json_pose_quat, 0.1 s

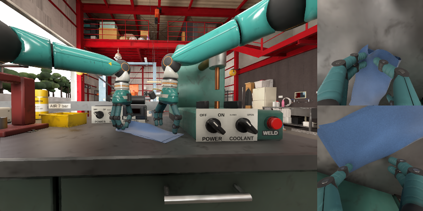R 596 -50 844, 10 7 -99, 84 53 12, 83, tips 0 -50 146, 12 50 147, -12 50 147. L 632 125 838, 2 -3 -100, 88 -47 3, 14, tips 0 16 145, 12 -15 146, -12 -15 146. Camera 179 -4 930, 100 -4 -2, -4 -100 0
{"right": {"position": [0.596, -0.050, 0.844], "rotation": [0.028, 0.484, 0.873, 0.054], "gripper": 0.083, "thumb": [0.000, -0.050, 0.146], "index": [0.012, 0.050, 0.147], "middle": [-0.012, 0.050, 0.147]}, "left": {"position": [0.632, 0.125, 0.838], "rotation": [0.017, 0.856, 0.516, 0.004], "gripper": 0.014, "thumb": [0.000, 0.016, 0.145], "index": [0.012, -0.015, 0.146], "middle": [-0.012, -0.015, 0.146]}}

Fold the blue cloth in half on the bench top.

{"right": {"position": [0.596, -0.051, 0.839], "rotation": [0.029, 0.483, 0.873, 0.056], "gripper": 0.089, "thumb": [0.000, -0.056, 0.146], "middle": [-0.012, 0.051, 0.146]}, "left": {"position": [0.634, 0.126, 0.835], "rotation": [0.018, 0.860, 0.510, 0.004], "gripper": 0.017, "thumb": [0.000, 0.018, 0.146], "index": [0.012, -0.017, 0.147], "middle": [-0.012, -0.018, 0.147]}}
